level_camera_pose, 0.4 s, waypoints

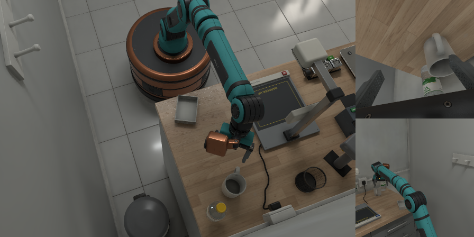R 195 1060 300, -14 92 -37, 94 0 -35, 110. Camera 1208, 1 92 38, 100 -1 0
R549765325486592463594500465110

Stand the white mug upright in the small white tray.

R558768306484591463592500461110
